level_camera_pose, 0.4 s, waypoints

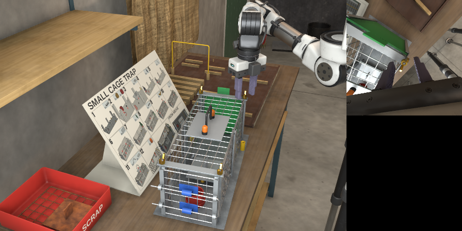R 216 553 1068, 0 100 0, 88 0 47, 43. Base. Camera 732, -1 51 86, 100 2 0
R554638517500600500588500547043 B500500500

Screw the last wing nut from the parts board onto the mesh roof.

R554638517500600500536500593043
